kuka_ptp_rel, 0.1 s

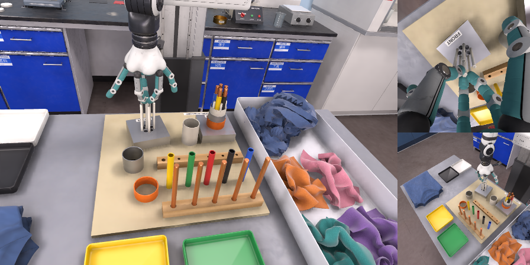R joints 23 34 136 1 10 -33, 374 -131 158, 0 0 -100, 99 15 0, 5, tips 0 -9 146, 89 -29 145, 7 9 147, -6 8 147, -95 -31 143. Torso joints 884. Camera 995 -156 548, -74 23 -63, 21 97 11

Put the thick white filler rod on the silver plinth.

PTP_REL {A1 0.04, A2 0.31, A3 -0.26, A4 0.01, A5 0.00, A6 -0.56}
GRIP(0.0)
